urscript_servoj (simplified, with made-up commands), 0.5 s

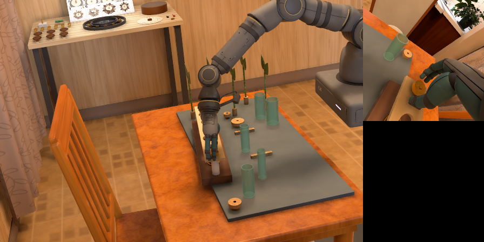R joints 0 59 17 69 30 40 -86, 582 198 112, 1 0 -100, 32 95 0, 42, tips 13 13 104, 18 67 105, 4 68 105. Torso joints 578. Base. Camera 752 1483 845, -6 -90 -43, -99 12 -11
servoj([-0.0028, 1.0331, 0.2967, 1.2039, 0.5178, 0.6913, -1.4966])
rq_move(121)
set_thumb([0.013, 0.013, 0.104])
set_index([0.018, 0.067, 0.105])
set_middle([0.004, 0.068, 0.105])
set_torso([0.578])
set_base([0.000, 0.000, 0.0000])

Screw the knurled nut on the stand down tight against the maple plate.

servoj([-0.0098, 1.1653, 0.3176, 0.9582, 0.4236, 0.9685, -1.6413])
rq_move(148)
set_thumb([0.013, 0.019, 0.104])
set_index([0.018, 0.062, 0.105])
set_middle([0.003, 0.065, 0.105])
